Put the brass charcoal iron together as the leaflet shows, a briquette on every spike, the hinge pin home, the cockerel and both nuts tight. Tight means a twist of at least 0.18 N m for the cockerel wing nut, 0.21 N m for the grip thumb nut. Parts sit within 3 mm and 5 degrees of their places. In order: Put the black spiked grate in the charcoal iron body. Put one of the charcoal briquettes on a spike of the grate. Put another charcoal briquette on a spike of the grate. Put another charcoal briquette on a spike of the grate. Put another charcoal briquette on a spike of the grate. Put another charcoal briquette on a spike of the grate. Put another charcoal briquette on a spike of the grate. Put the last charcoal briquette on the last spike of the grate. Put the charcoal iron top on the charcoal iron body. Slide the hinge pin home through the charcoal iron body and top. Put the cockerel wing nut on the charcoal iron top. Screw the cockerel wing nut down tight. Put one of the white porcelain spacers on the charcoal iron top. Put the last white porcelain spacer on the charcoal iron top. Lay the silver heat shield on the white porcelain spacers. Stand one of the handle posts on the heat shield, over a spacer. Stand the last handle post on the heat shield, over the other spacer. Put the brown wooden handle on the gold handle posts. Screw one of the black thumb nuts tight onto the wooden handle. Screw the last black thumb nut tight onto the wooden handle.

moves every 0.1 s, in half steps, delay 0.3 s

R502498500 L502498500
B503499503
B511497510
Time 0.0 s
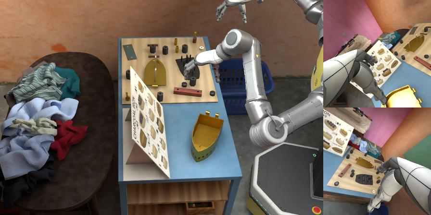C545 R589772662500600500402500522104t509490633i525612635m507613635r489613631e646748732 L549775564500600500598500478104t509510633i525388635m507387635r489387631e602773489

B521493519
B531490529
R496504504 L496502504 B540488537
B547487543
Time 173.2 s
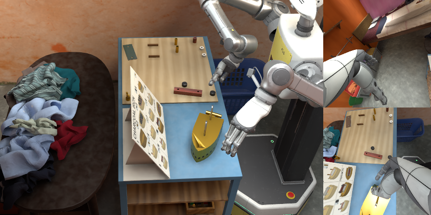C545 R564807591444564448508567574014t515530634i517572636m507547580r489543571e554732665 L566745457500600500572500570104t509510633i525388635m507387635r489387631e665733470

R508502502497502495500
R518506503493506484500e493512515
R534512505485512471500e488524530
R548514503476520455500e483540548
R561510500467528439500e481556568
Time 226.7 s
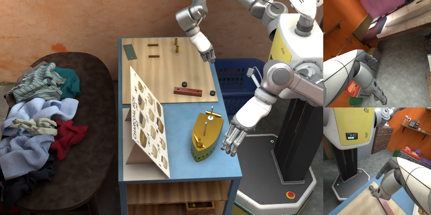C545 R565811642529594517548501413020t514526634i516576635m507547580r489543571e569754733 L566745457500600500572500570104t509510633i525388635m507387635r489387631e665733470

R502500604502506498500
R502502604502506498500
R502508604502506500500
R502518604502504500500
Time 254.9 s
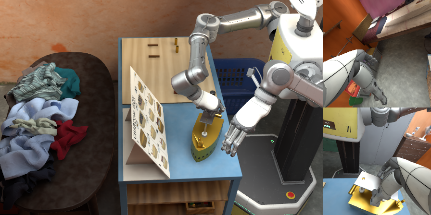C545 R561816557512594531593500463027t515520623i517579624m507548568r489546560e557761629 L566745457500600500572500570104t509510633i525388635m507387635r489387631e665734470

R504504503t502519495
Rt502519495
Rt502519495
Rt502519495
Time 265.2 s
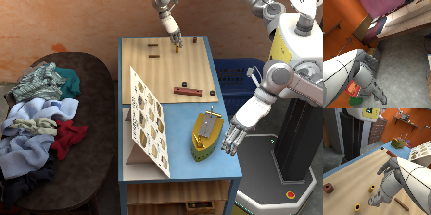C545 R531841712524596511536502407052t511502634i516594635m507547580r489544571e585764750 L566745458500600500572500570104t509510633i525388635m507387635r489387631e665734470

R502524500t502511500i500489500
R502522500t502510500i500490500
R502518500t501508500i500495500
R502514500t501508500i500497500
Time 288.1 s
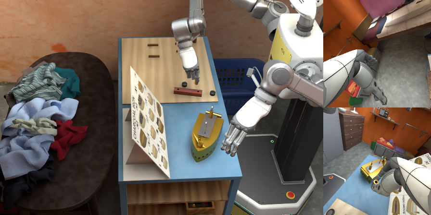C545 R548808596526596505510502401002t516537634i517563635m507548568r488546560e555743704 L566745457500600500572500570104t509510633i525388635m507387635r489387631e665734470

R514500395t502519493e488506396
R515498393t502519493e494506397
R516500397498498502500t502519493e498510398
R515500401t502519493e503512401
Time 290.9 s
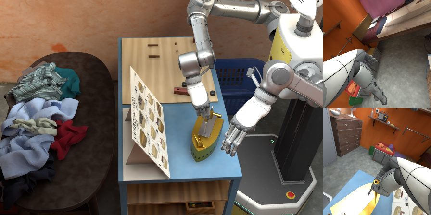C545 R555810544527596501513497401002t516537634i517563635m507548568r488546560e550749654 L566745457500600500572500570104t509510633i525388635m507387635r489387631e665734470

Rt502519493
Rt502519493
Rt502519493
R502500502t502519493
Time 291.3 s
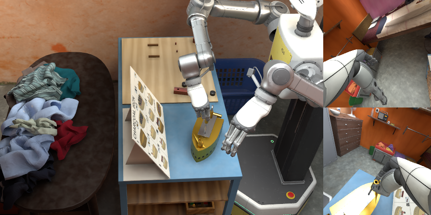C545 R555811544527596501513497401002t516537634i517563635m507548568r488546560e550750654 L566745457500600500572500570104t509510633i525388635m507387635r489387631e665734470

R502508502t502519493
R502522502t502519493e498516491
R504540503t502519493e497522493
R504554503t502519493e496532491
R502560502t502519493e496538491
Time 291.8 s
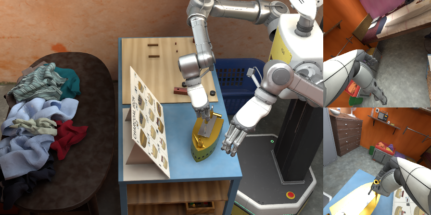C545 R555812544527596501513497401002t516537634i517563635m507548568r488546560e550750654 L566745457500600500572500570104t509510633i525388635m507387635r489387631e665734470

R502552502t502519493e496534489
R502538502t502519493e498526491
R504520503t502519493e499516494
Rt502519493e500508498
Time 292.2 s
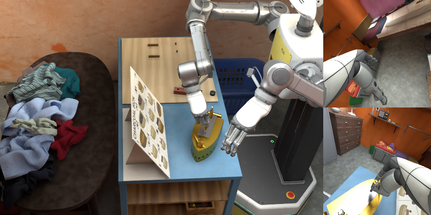C545 R555823544527596501513497401002t516537634i517563635m507548568r488546560e549755653 L566745457500600500572500570104t509510633i525388635m507387635r489387631e665734470

R502500502t502519493
Rt502519493
Rt502519493
Rt501512496i502489496
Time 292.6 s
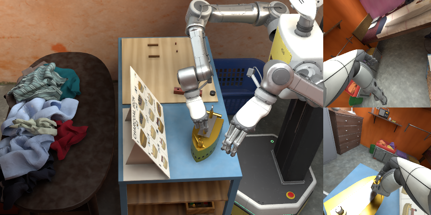C545 R555829544527596501513497401002t516538634i517563635m507548568r488546560e549758652 L566745457500600500572500570104t509510633i525388635m507387635r489387631e665734470

Rt500502500i500498500
Rt500499500i500501500
hold
Rt500500499i500500499
Rt500499500i500501500
Rt499496500i499504500
Rt499493500i499507500m500499505r500498504
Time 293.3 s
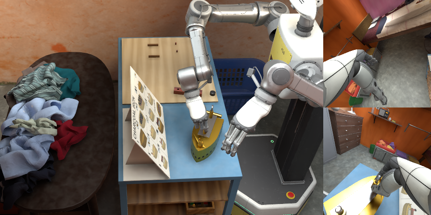C545 R555829544527596501513497401005t516536634i517565635m507548568r488546560e549758652 L566745457500600500572500570104t509510633i525388635m507387635r489387631e665734470

Rt499495500r501497507
Ri500503500m500498505r501497507
R504494503m500500506r500499506
R504484503r500500504
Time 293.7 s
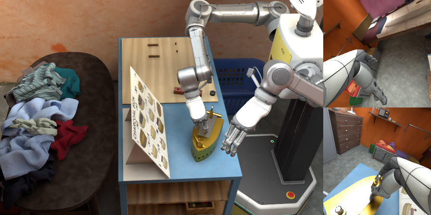C545 R555829544527596501513497401012t515530634i516570635m507547571r489545562e549758652 L566745457500600500572500570104t509510633i525388635m507387635r489387631e665734470

R502466502m499501504r500501503
R502446502e502480498
R502434502m500500502r500500501e504470499
R501436504e506468501
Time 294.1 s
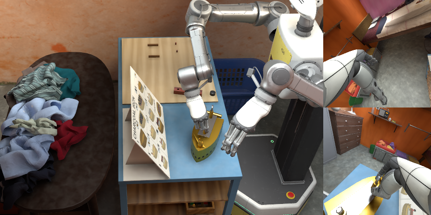C545 R555827544527596501513497401014t515529634i516572635m507547578r489543570e549758652 L566745457500600500572500570104t509510633i525388635m507387635r489387631e665734470

R502448509m500500501e504476503
R500464520e502480513
R497478536500504502500e498482530
R496490552501506504500e498480542
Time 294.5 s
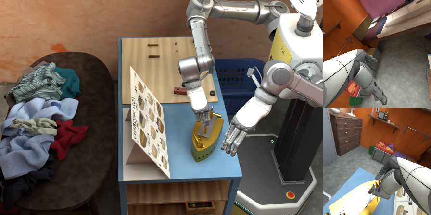C545 R555814544527596501513497401014t515529634i517572635m507547580r489543571e550751654 L566745457500600500572500570104t509510633i525388635m507387635r489387631e665734470

R493494566501506506500e499476557
R491498578501506506500e503472570
R491500586501508506500
R491498588502510509500
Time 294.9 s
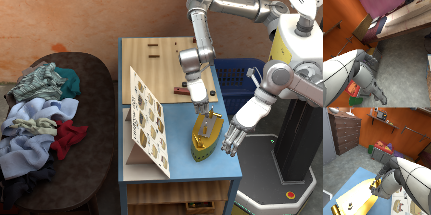C545 R554811552525597500510498400014t515529634i517572635m507547580r489543571e550746660 L566745457500600500572500570104t509510633i525388635m507387635r489387631e665734470

R491496588502510509500
R491498588502508509500e518470573
R491500588501508506500e521474571
R491500588503508507500
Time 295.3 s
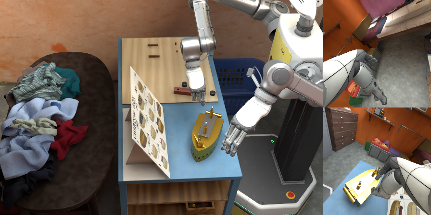C545 R552811569519598499503499400014t515529634i517572635m507547580r489543571e551739677 L566745457500600500572500570104t509510633i525388635m507387635r489387631e665734470

R491504590503508507500
R491512590502508509500
R491524588502510509500e526490564
R491538588502510509500e525496560
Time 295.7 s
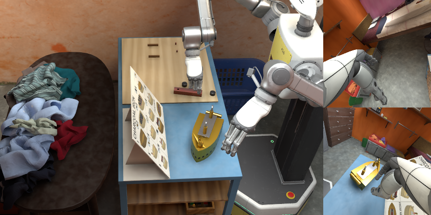C545 R549811587514599499497499400014t515529634i517572635m507547580r489543571e556732693 L566745457500600500572500570104t509510633i525388635m507387635r489387631e665734470

R491550588502508509500e521510559
R491562588501508506500e519526561
R492568584501508506500e514542562
R493572576501508506500e511556559
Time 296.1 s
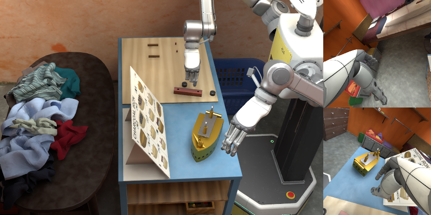C545 R546817606507600499490500400014t515529634i517572635m507547580r489543571e562730708 L566745457500600500572500570104t509510633i525388635m507387635r489387631e665733470

R495570566501506506500
R496568550501506506500
R497560534501504504500
R499550518
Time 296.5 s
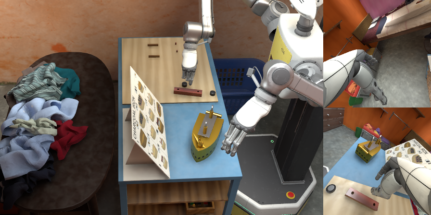C545 R544832622503600499485500401014t515529634i517572635m507547580r489543571e566738721 L566745457500600500572500570104t509510633i525388635m507387635r489387631e665734470

R500538508
R501526504
R502514502
hold
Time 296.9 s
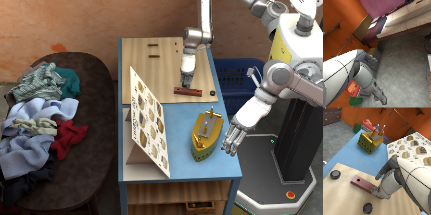C545 R543844628501600500482500402014t515529634i517572635m507547580r489543571e566751728 L566745457500600500572500570104t509510633i525388635m507387635r489387631e665734470

hold
hold
R504514503t500497500i500503500
R504530501t499493500i500507500
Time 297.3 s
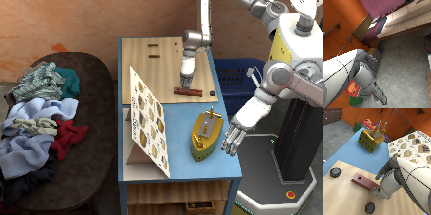C545 R543846628500600500482500402014t515529634i517572635m507547580r489543571e566754729 L566745457500600500572500570104t509510633i525388635m507387635r489387631e665734470

R504536501i500507500
R502532500500502502500
R502520500
hold
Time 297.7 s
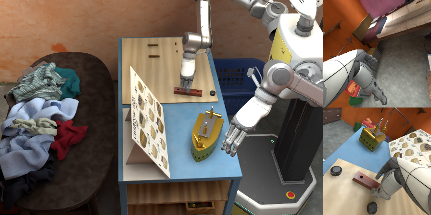C545 R543850628501600500482500402021t514524634i517577635m507547580r489543571e565758729 L566745457500600500572500570104t509510633i525388635m507387635r489387631e665734470

hold
R502498502
Rt500502500i499499500
Rt501505500i500496500
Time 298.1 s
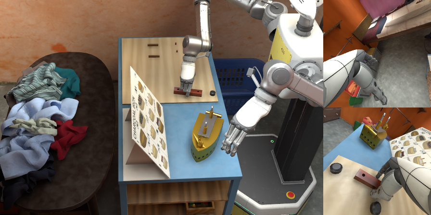C545 R543854628500600500482500402025t514522634i517580635m507547580r489543571e564763729 L566745457500600500572500570104t509510633i525388635m507387635r489387631e665734470

Ri500495500
Rt501504500i500495500
Rt501503500i500495500
Rt501503500i500495500
Rt501503500i500495500
Rt501503500i500495500
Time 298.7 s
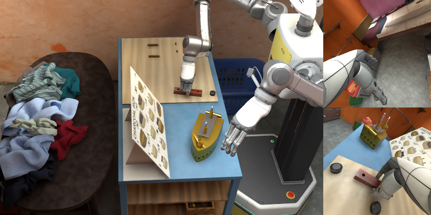C545 R543854628500600500482500402017t515527634i517575635m507547580r489543571e565763730 L566745457500600500572500570104t509510633i525388635m507387635r489387631e665734470

Ri500495499
Rt501512497i502486496m500500498r500500498
R502498502t502522493i504478492m500500496r500500497
Rt502525491i504476491r500500497
Rt502526492i503475491m500500497r500500497
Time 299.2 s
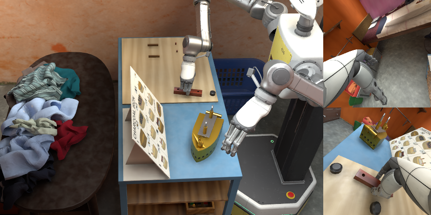C545 R543854628500600500482500402013t515530634i516571636m507547580r489543571e565763730 L566745457500600500572500570104t509510633i525388635m507387635r489387631e665734470

R502490500t502525492m500500497r500500497
R502480500t502525492m500500497r500500497
R502462500500498500500t502525491m500500497r500501497
R505446497500496500500t502525491m500500497r500501497
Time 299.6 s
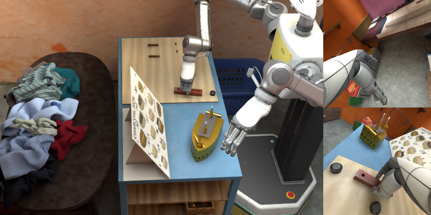C545 R543854628500600500481500402011t515531634i517569635m507547576r489543568e565763730 L566745457500600500572500570104t509510633i525388635m507387635r489387631e665734470

R507428485500490500500t502525491m500500497r500501497e499414471
R510418471500484500500t502525491m500500497r500501497e497392453
R511412455500476500500t502525492m500501497e496374428
R513410443500470500500t502525492r500501499e496384416
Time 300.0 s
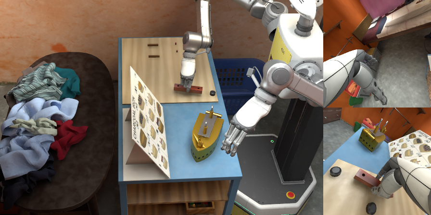C545 R543847628500600500483500401011t515531634i516569635m507547572r489544564e565756729 L566745457500600500572500570104t509510633i525388635m507387635r489387631e665734470

R515410436502466500500t502525491m500501499r500501499e493428431
R519412432502464498500t502525491e485480452
R523420433500462498500t502525491e477510463
R521430433498462498500t502525491e470518455
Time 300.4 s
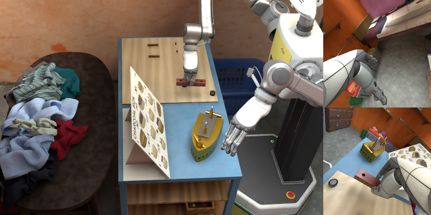C545 R545830619499600499499499400011t515531634i516569636m507548568r489545561e565733717 L566745457500600500572500570104t509510633i525388635m507387635r489387631e665734470

R519448432500462498500t502525491
R517468432500462498500t502524491
R517484432500462500500t502524492
R517494432498464500500t502524492i505475490e466534424
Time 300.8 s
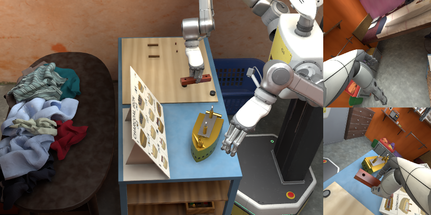C545 R549813605499600500525500403011t515531634i516569636m507548568r489546560e562731708 L566745458500600500572500570104t509510633i525388635m507387635r489387631e665734470

R519498434498464500500t501524492e469532417
R519498434500464500500t501525492
R517498434500464500500t502525492
R517498434500464500500t502525491
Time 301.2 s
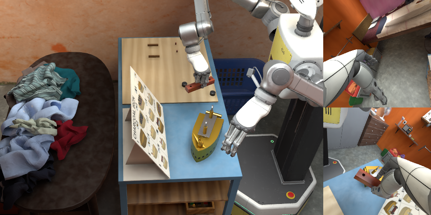C545 R552809591500600500550500414011t515531634i517569636m507548568r489546560e554737694 L566745457500600500572500570104t509510633i525388635m507387635r489387631e665734470

R517500434498464500500t502525491e489530408
R519498434498464502500t502525491
R519498436500466502500t502525492
R518498438500468502500t503525492
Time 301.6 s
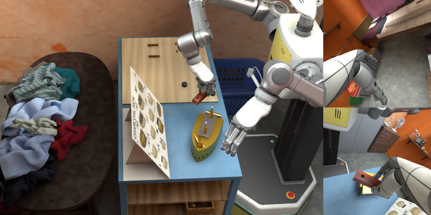C545 R555809576500600500571500430011t515531634i520569636m507548568r489546560e549745676 L566745457500600500572500570104t509510633i525388635m507387635r489387631e665734470

R514500448500472500500t503525492
R512502462500478500500t503525491e511516433
R509510477500486500500t503525491e509512455
R506516489500492502500t504525491
